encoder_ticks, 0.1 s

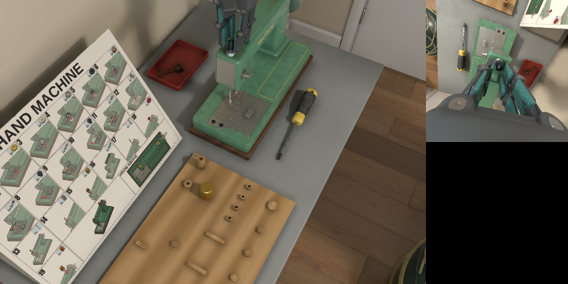R joints 107 23 81 72 105 93 -30, 891 -55 237, 0 0 -100, 98 -21 0, 22. Torso joints 528. Base. Camera 727 605 840, 17 -54 -82, -96 -29 -1
3267,2304,2968,2863,3248,3103,1710,22,528,0,0,2048

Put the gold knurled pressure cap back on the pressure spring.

3269,2305,2968,2864,3248,3104,1711,22,528,0,0,2048
